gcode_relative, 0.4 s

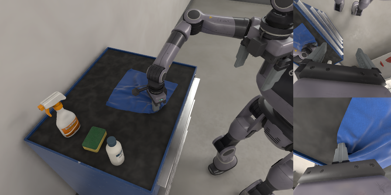R 517 -294 886, 1 1 -100, 2 -100 -1, 0. L 338 -49 1228, 0 0 -100, 0 100 0, 94. Camera 756 214 1595, -24 -62 -75, -92 39 -3

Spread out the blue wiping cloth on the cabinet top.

T1 G91 G1 X0.2 Y3.9 Z6.5 A0.0 B-0.2 C0.0 S28.0
